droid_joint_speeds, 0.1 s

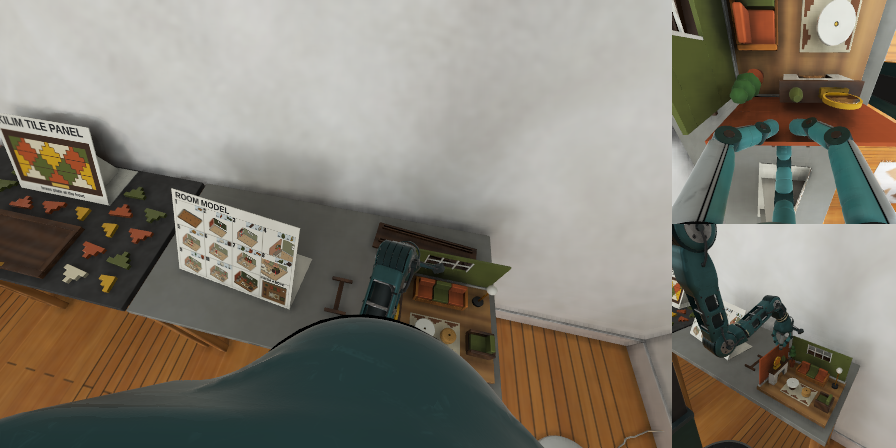R joints 6 2 111 -12 -76 -158, 441 -55 173, 0 5 -100, -88 48 2, 16, tips 0 -16 152, 14 8 153, -14 8 152. Torso joints 840. Base. Camera 99 17 922, 54 13 -83, 24 -97 0

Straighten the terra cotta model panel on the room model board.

[-0.02, 0.00, 0.00, -0.01, 0.00, 0.02, 0.89, 0.000, 0.000, 0.000, 0.000, 0.000, 0.000, 0.000, 0.000, 0.000, 0.000, 0.000, 0.000, 0.00]
